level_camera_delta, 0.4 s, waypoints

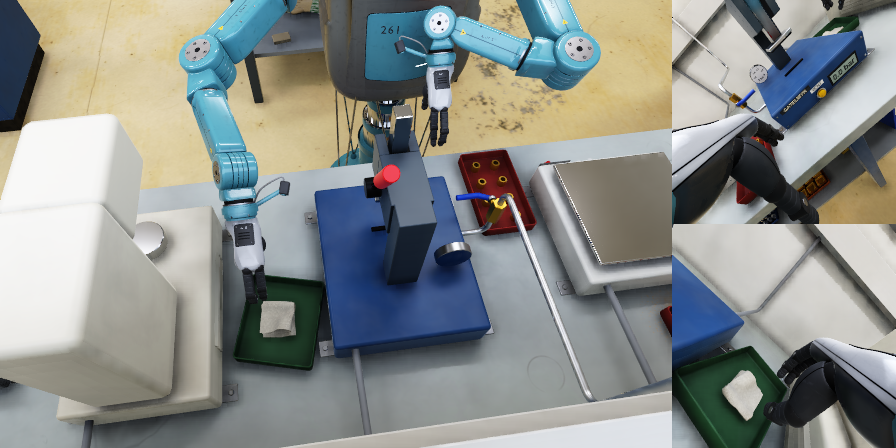R -162 793 335, 3 96 -29, 12 -30 -95, 40, tips 15 20 124, 21 74 126, 4 74 125. L 212 802 753, 0 100 0, -13 0 99, 96, tips 15 12 123, 21 -106 124, 4 -106 125. Camera 1776, -2 86 51, 100 2 0

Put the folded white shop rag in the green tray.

R495476507514499502500t500500500 L500500500
